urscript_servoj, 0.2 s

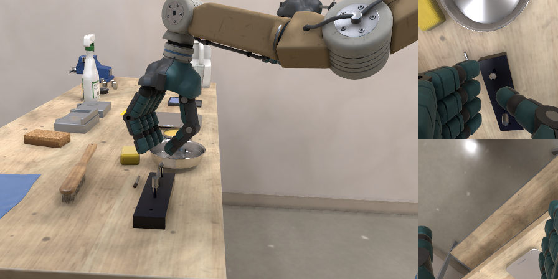R joints 65 -10 56 5 -116 -63, 623 23 275, 0 0 -100, 0 100 0, 156, tips 0 -96 181, 43 93 184, 14 93 184, -14 93 184, -43 93 184. L joints 32 43 60 -149 90 -161, 579 582 117, 10 14 -99, -86 -49 -15, 21, tips 0 25 180, 43 -22 184, 14 -22 184, -14 -22 184, -43 -22 184. Torso joints 718. Camera -35 1062 388, 66 -68 -32, -70 -71 6
servoj([1.1421, -0.1668, 0.9796, 0.0953, -2.0317, -1.1020]) # right
rq_move(0) # right
set_thumb([0.000, -0.096, 0.181]) # right
set_index([0.043, 0.093, 0.184]) # right
set_middle([0.014, 0.093, 0.184]) # right
set_ring([-0.014, 0.093, 0.184]) # right
set_little([-0.043, 0.093, 0.184]) # right
servoj([0.5567, 0.7423, 1.0505, -2.5953, 1.5769, -2.8095]) # left
rq_move(220) # left
set_thumb([0.000, 0.025, 0.180]) # left
set_index([0.043, -0.022, 0.184]) # left
set_middle([0.014, -0.022, 0.184]) # left
set_ring([-0.014, -0.022, 0.184]) # left
set_little([-0.043, -0.022, 0.184]) # left
set_torso([0.718])

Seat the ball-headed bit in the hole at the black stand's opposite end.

servoj([1.1430, -0.1673, 0.9776, 0.0951, -2.0308, -1.1015]) # right
servoj([0.5575, 0.7235, 1.0103, -2.6118, 1.5380, -2.8199]) # left
rq_move(219) # left
set_thumb([0.000, 0.026, 0.180]) # left
set_middle([0.014, -0.023, 0.184]) # left
